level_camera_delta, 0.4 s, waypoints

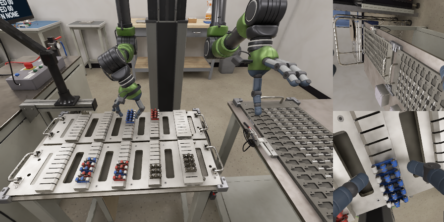R -157 437 550, -16 99 -1, -98 -16 15, 69, tips 0 -34 145, 12 31 147, -12 74 147. L 272 209 334, 6 47 -88, -3 88 47, 126, tips 0 75 145, 12 -74 147, -12 -74 147. Base. Camera 512, 1 61 80, 100 -2 0

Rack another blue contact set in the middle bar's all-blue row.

R480488465485435525501t500500500i500500500m500500500 L500500500i500500500m500500500 B500500500
